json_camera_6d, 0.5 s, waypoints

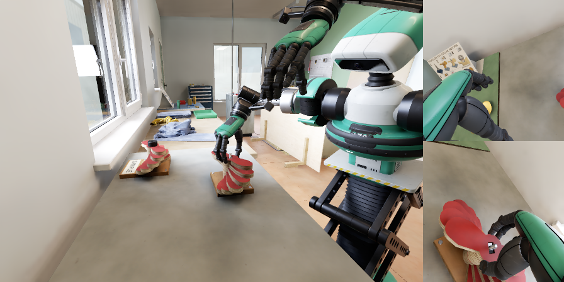R 63 54 704, 3 96 29, -79 20 -58, 45, tips 16 14 124, 24 74 125, 6 75 126, -10 43 56, -22 42 51. L 155 -103 432, 2 96 29, 84 -18 52, 96, tips 15 12 123, 21 -106 124, 4 -106 125, -13 -107 122, -28 -104 102. Base. Camera 362, -2 -96 -29
{"right": {"position": [0.063, 0.054, 0.704], "rotation": [0.614, 0.209, -0.761, -0.789, 0.202, -0.581], "gripper": 0.045, "thumb": [0.016, 0.014, 0.124], "index": [0.024, 0.074, 0.125], "middle": [0.006, 0.075, 0.126], "ring": [-0.010, 0.043, 0.056], "little": [-0.022, 0.042, 0.051]}, "left": {"position": [0.155, -0.103, 0.432], "rotation": [-0.550, -0.231, 0.803, 0.835, -0.177, 0.521], "gripper": 0.096, "thumb": [0.015, 0.012, 0.123], "index": [0.021, -0.106, 0.124], "middle": [0.004, -0.106, 0.125], "ring": [-0.013, -0.107, 0.122], "little": [-0.028, -0.104, 0.102]}, "base": [0.000, 0.000, 0.000]}

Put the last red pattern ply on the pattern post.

{"right": {"position": [0.063, 0.052, 0.704], "rotation": [0.622, 0.216, -0.753, -0.783, 0.208, -0.587], "gripper": 0.055, "thumb": [0.016, 0.007, 0.125], "index": [0.024, 0.082, 0.126], "middle": [0.006, 0.083, 0.126], "ring": [-0.010, 0.042, 0.058], "little": [-0.021, 0.041, 0.052]}, "left": {"position": [0.155, -0.103, 0.432], "rotation": [-0.550, -0.232, 0.803, 0.835, -0.176, 0.521], "gripper": 0.096, "thumb": [0.015, 0.012, 0.123], "index": [0.021, -0.106, 0.124], "middle": [0.004, -0.106, 0.125], "ring": [-0.013, -0.107, 0.122], "little": [-0.028, -0.104, 0.102]}, "base": [0.000, 0.000, 0.000]}
